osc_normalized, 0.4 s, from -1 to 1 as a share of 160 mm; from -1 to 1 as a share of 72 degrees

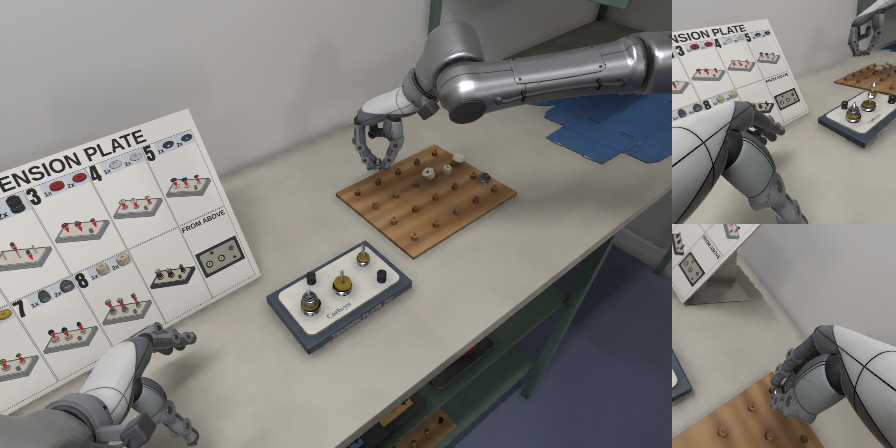R 655 -339 123, 0 0 -100, 93 35 0, 8, tips 16 36 134, 26 60 135, 7 62 135, -10 45 64. L 532 127 78, -6 -45 -89, -91 40 -14, 104, tips 9 10 133, 25 -112 135, 6 -113 135, -11 -113 131. Base. Camera 189 160 601, 56 -47 -68, -67 -74 -4

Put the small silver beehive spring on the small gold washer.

[-0.248, 0.349, 0.001, -0.003, -0.002, 0.079, 1.00, 0.000, 0.000, 0.000, 0.000, 0.000, 0.000, 0.000, 0.000, 0.000, 0.000, 0.000, 0.000, 0.000, 0.000, 0.000, 0.000, 0.000, 0.000, -1.00, 0.000, 0.000, 0.000, 0.000, 0.000, 0.000, 0.000, 0.000, 0.000, 0.000, 0.000, 0.000, 0.000, 0.000, 0.000]
